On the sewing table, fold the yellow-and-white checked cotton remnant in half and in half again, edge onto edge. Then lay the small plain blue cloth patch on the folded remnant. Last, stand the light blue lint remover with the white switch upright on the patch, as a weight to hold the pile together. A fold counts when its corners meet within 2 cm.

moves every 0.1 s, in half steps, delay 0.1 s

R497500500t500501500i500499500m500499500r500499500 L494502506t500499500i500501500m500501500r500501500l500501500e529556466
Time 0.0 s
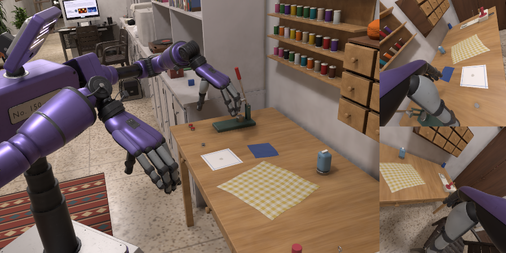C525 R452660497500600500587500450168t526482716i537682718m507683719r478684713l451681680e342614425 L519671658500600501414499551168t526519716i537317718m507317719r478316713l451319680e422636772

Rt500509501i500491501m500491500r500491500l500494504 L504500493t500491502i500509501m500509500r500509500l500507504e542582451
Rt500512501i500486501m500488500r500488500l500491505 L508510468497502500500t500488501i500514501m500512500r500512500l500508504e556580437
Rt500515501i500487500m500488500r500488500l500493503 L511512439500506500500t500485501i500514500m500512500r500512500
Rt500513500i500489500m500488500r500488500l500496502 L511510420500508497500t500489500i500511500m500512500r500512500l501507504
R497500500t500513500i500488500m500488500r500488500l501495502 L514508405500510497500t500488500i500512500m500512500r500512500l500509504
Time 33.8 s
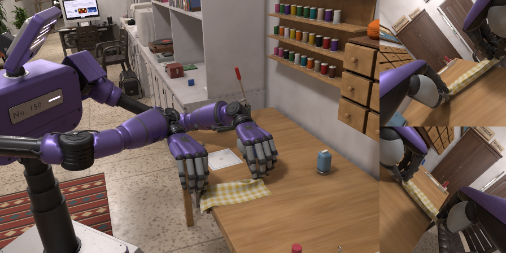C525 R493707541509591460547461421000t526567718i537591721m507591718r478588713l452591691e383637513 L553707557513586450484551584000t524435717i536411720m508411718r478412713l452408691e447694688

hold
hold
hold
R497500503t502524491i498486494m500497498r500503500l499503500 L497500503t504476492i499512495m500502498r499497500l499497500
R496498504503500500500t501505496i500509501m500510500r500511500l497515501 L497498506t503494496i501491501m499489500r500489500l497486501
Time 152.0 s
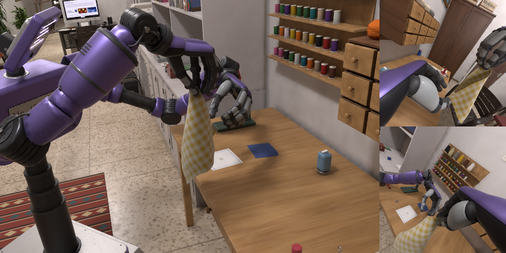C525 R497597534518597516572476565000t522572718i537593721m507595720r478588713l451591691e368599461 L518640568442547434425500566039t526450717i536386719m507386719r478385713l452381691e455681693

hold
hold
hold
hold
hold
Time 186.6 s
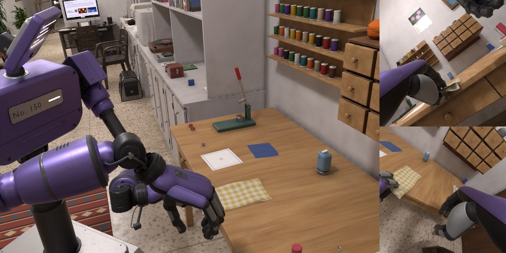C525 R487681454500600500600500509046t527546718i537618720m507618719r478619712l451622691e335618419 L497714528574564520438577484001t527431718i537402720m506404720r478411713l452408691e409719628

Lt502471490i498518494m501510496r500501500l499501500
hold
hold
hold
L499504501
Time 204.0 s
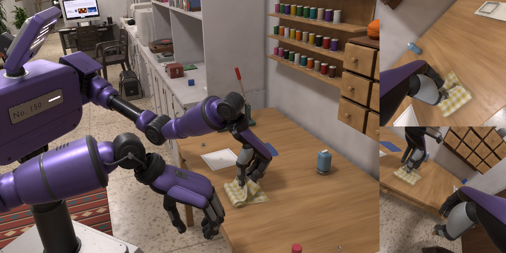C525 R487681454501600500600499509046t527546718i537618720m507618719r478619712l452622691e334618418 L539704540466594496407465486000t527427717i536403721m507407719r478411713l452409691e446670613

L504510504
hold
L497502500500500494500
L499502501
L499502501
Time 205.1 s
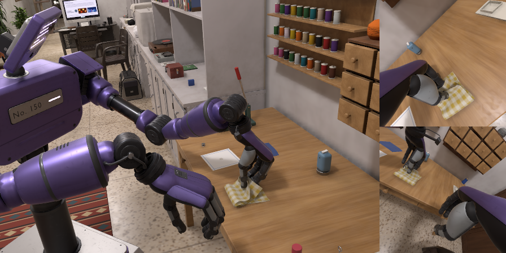C525 R487681454500600500600500509046t527546718i537618720m507618719r478619712l452622691e335618419 L541706540467594495407466486000t527427717i536403720m507407719r478411713l452408691e446670614

L507498504501500496500t501524500i500478500m500473501r501469501l500468500
L510498504501500496500t500534502i500470501m500480500r501480499l501479500
L510498504500500494500i500481500m500485500r501488498l502488499
L508498503t499511500i500493499r500492499l501492499
L507498504499500496500
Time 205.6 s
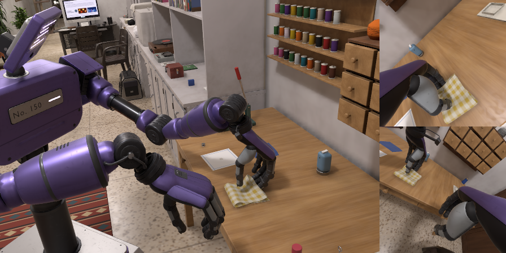C525 R487681454500600500600500509046t527546718i537618720m507618719r478619712l451622691e335618419 L544706541471595496406470486058t527460718i537374720m507378719r479379713l452377692e446670615

L507498504501500496500
L507500504501498496500
L507498502500498494500
L506498503
L503500503
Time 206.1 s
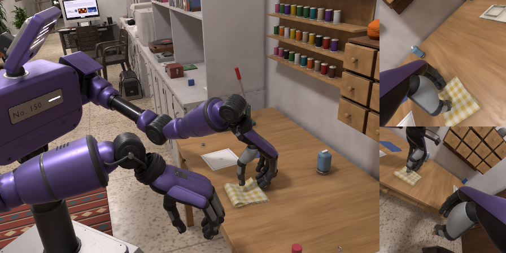C525 R487681454500600500600500509046t527546718i537618720m507618719r478619712l451622691e335618419 L547705542474596496405474485060t526461717i537375719m507375719r478374713l452371691e447670616

L501500501
hold
L499498501500500497500
hold
hold
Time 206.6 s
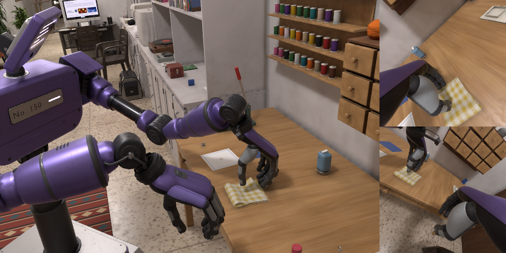C525 R487681454500600500600500509046t527546718i537618720m507618719r478619712l451622691e335618419 L548705542475597496404475485060t526461717i537375719m507375719r478374713l452371691e447671616

L513500504501500496500
L528498509503500492500
L544490513502500487500
L549482516502500482500
L541462513502500479500
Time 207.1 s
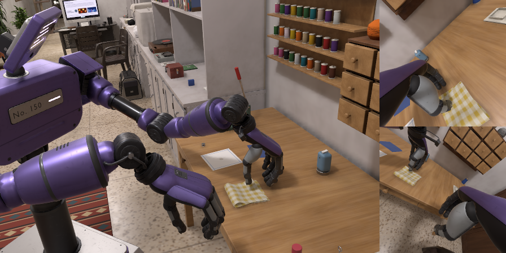C525 R487681454500600500600500509046t527546718i537618720m507618719r478619712l451622691e335618419 L556705544481598498403481485060t526461717i537375719m507375719r478374713l452371691e448669617

L524446510500500477500
L511434509502500479500
L500436514503500483500
L497442525502500487500
L494450537502500490500
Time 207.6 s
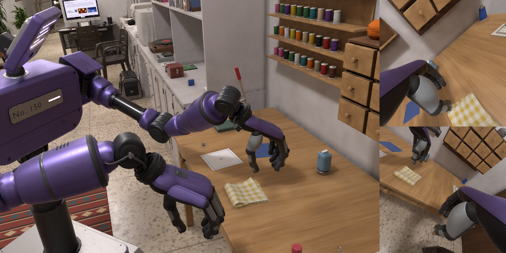C525 R487681454500600500600500509046t527546718i537618720m507618719r478619712l452622691e335618419 L562690548499600500401499485060t526461717i537375719m507375719r478374713l452371691e449670620

L495462544501500496500e514490520
L497472542503500500500
L498480535
L497486525500500503500
hold
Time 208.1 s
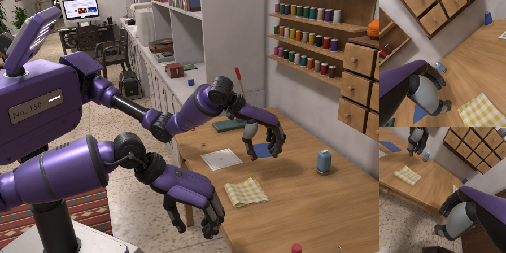C525 R487681454500600500600500509046t527546718i537618720m507618719r478619712l451622691e335618419 L562681558505600500401505485060t526461717i537375719m507375719r478374713l452371691e451674628

L497498503501500501500
hold
hold
hold
hold
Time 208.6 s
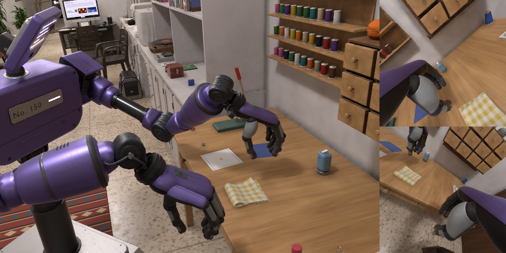C525 R487681454500600500600500509046t527546718i537618720m507618719r478619712l452622691e335618419 L562681559504600500401504485060t526461717i537375719m507375719r478374713l452371691e452674629

L497498500
L496498499
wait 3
L489510497t500496500i500503500m500504500r500505500l500504500
L478524491500498503500t500489500i500511500m500511500r500511500l500511500
L468540487t500494500i500502500m500501500r500505500l500505500
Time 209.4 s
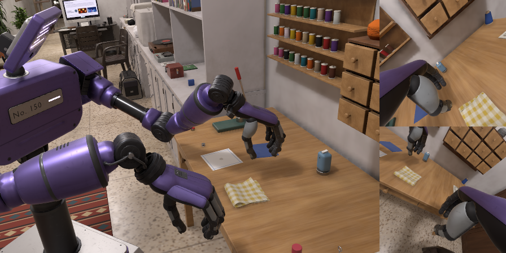C525 R487681454500600500600500509046t527546718i537618720m507618719r478619712l451622691e335618419 L561681558504600500401504485059t526460717i537376719m507375719r478375713l452371691e451674628

L462546484500496503500t500499500i500501500m500502500r500502500l500502500
L459550484500496503500t500498500i500504500m500504500r500503500l500503500
L461548485500496503500t500498500i500504500m500505500
L466552485501498504500t500497500i500505500m500504500
L472556488501498504500t500496499
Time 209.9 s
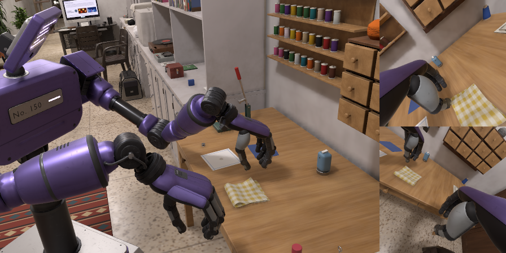C525 R487681454500600500600500509046t527546718i537618720m507618719r478619712l451622691e335618419 L552693554503600499402502481042t526453717i537384719m507384719r478384713l452381691e445684627

L482554493t501487498i500507499m500504499
L490546496t500499500i500501500m500501500
L496534499t500495499i500504499m500502499
L496524501t499506502i500497501m500499501
L497512503
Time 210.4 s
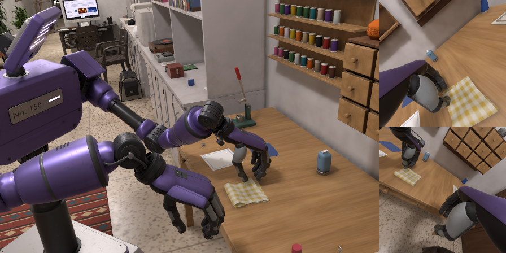C525 R487681454500600500600500509046t527546718i537618720m507618719r478619712l452622691e335618419 L547706552501600500402501480032t527446716i537388719m507387719r478385713l452382691e441690627

L499502501
hold
hold
L494502500501500496500t500494500i500505500m500505500r500505500l500504500
L490504498502500493500t500493500i500506500m500506500l500505500
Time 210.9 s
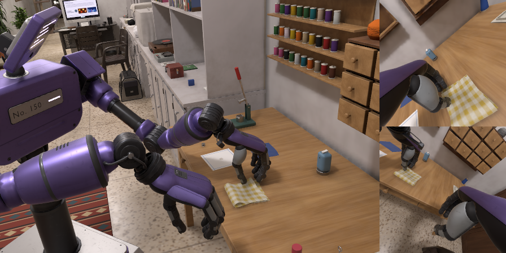C525 R487681454500600500600500509046t527546718i537618720m507618719r478619712l451622691e335618419 L547708552501600500402501481038t526450718i537386720m507386720r478385713l452382691e440691628

L490506498502500493500t500494500i500506500m500506500r500506500l500505500
L493502498t500494500i500506500m500506500r500505500l500505500e504496499
L494500500501500499500t500495500i500506500m500506500r500505500l500505500e507490496
L493500501t500495500i500506500m500506500r500506500l500505500
L492498500499500499500t500495500i500507500m500506500r500505500l500505500
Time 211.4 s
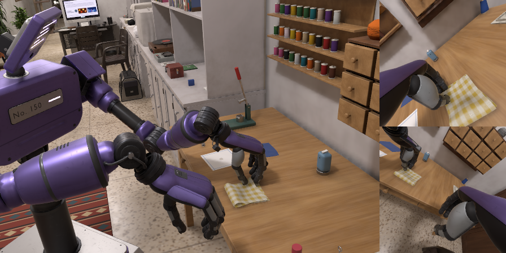C525 R487681454500600500600500509046t527546718i537618720m507618719r478619712l452622691e335618419 L546709552506600501402506480018t526440718i537396720m507396720r478394713l452390691e439694630

L493498498500500497500t500495500i500507500m500506500r500506500l500505500
L493500498t500494499i500507499m500506499r500506500l500505500
L493502498501500499500t500494499i500507499m500506499r500506500l500505500
L492502500t500495500i500506500m500506500r500506500l500505500
L492500500500500497500i500505500m500505500r500506500l500505500
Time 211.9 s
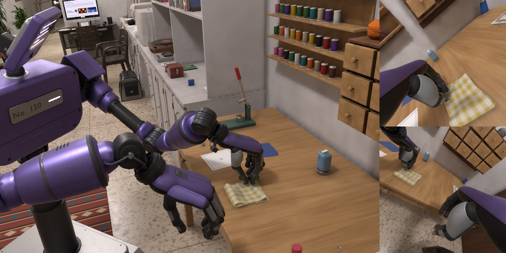C525 R487681454500600500600500509046t527546718i537618720m507618719r478619712l451622691e335618419 L545708552507600501402507480001t527432718i537406719m507405719r478403713l452398691e438695630

L493500498t500495500i500506500m500505500r500506500l500505500
L493502498t500493499m500505499r500505500l500505500
L494500500501500499500t500496499i500504499m500501499l500506500
Lt501485495i499509497m500504498
L497500500t502475492i498515495m501507497
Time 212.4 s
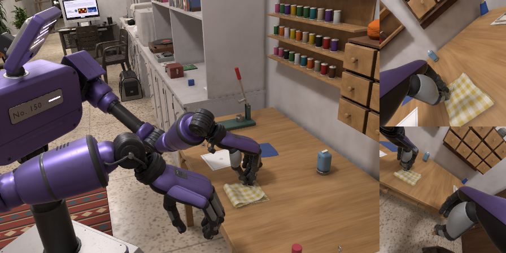C525 R487681454500600500600500509046t527546718i537618720m507618719r478619712l451622691e335618419 L544708552509600502402509480000t526432719i537409721m507410720r478412713l452406691e437697631

Lt503468488i498518493m501509496
hold
hold
Lt503474490
hold
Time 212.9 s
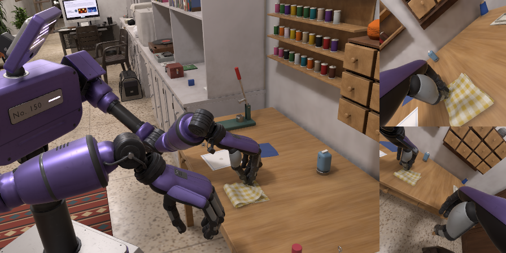C525 R487681454500600500600500509046t527546718i537618720m507618719r478619712l451622691e335618419 L544708552509600502402509480000t526426717i537410720m507409720r478412713l452408691e437697631

hold
hold
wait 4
L501496501500500503500
L504490501499500504500
L510486504497500508500
